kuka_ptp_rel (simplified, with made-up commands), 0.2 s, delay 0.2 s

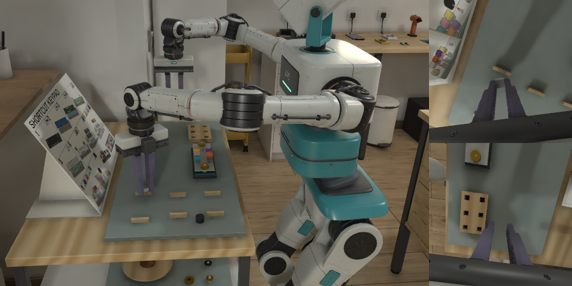R joints 108 50 -97 97 -77 96 -43, 472 -263 134, 0 0 -100, 100 0 0, 26. L joints 101 26 -106 74 -77 82 -13, 555 160 48, 0 0 -100, -86 -52 0, 18. Torso joints 329. Base. Camera 460 1183 653, -8 -90 -42, -100 8 1

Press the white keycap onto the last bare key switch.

R: PTP_REL {A1 -0.04, A2 -0.06, A3 -0.02, A4 -0.01, A5 -0.03, A6 -0.04, A7 0.04}
L: PTP_REL {A1 2.53, A2 -0.54, A3 0.37, A4 9.94, A5 0.57, A6 -1.05, A7 2.90}
L: GRIP(13.2)
